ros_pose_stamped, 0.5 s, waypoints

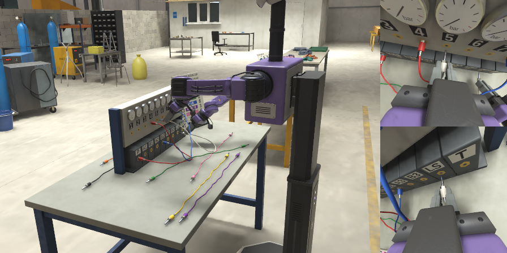R 610 -170 72, 62 31 -72, 7 -94 -35, 15. L 624 21 200, 64 5 -77, 8 -100 -1, 15. Base. Camera -369 1524 729, 47 -83 -30, -87 -49 -2
right_pose: {position: {x: 0.6095, y: -0.1700, z: 0.0716}, orientation: {x: -0.927, y: 0.023, z: -0.331, w: 0.178}}
right_gripper: {position: 0.0147}
left_pose: {position: {x: 0.6238, y: 0.0214, z: 0.2002}, orientation: {x: -0.939, y: -0.034, z: -0.342, w: 0.016}}
left_gripper: {position: 0.0146}
base: {forward: 0.0000, left: 0.0000, turn_left: 0.000}

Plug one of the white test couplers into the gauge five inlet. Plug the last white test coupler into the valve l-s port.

right_pose: {position: {x: 0.6254, y: -0.1689, z: 0.0705}, orientation: {x: -0.927, y: 0.024, z: -0.330, w: 0.178}}
right_gripper: {position: 0.0000}
left_pose: {position: {x: 0.6404, y: 0.0228, z: 0.2002}, orientation: {x: -0.939, y: -0.036, z: -0.342, w: 0.010}}
left_gripper: {position: 0.0000}
base: {forward: -0.0001, left: 0.0000, turn_left: 0.000}
